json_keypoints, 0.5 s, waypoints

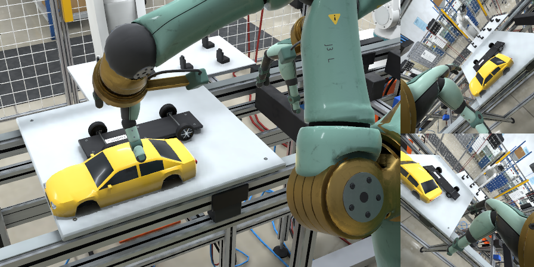R 390 39 205, 0 0 -100, 100 0 0, 81, tips 13 -10 103, 18 89 104, 3 89 105. L 355 321 231, 6 0 -100, -100 0 -6, 81, tips 13 31 89, 18 -110 90, 3 -110 91. Camera -222 491 627, 74 -37 -56, -45 -89 0
{"right": {"points": [390.0, 39.1, 325.3, 339.3, 38.9, 205.4, 439.9, 39.0, 205.2], "thumb": [12.6, -10.2, 103.3], "index": [17.8, 89.0, 104.3], "middle": [3.4, 89.5, 105.3]}, "left": {"points": [348.2, 320.5, 351.3, 304.8, 320.9, 228.6, 405.2, 320.8, 234.3], "thumb": [12.8, 31.1, 89.1], "index": [17.9, -110.3, 89.8], "middle": [3.3, -110.5, 91.2]}}

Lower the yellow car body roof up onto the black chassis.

{"right": {"points": [389.8, 39.3, 325.3, 339.3, 39.0, 205.4, 439.9, 39.2, 205.2]}, "left": {"points": [466.5, 272.3, 214.1, 448.6, 271.9, 85.2, 545.9, 272.0, 111.0], "thumb": [12.7, 31.3, 89.0], "index": [17.8, -110.1, 90.3], "middle": [3.4, -110.7, 91.3]}}
